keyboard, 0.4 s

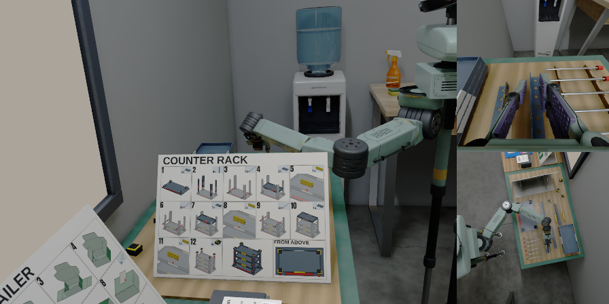R 96 537 1551, 18 59 79, 97 1 -23, 24. Base. Camera 627, -2 33 94, 100 7 0

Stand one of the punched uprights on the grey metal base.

> a4 f4 w3 i1 q2 l1
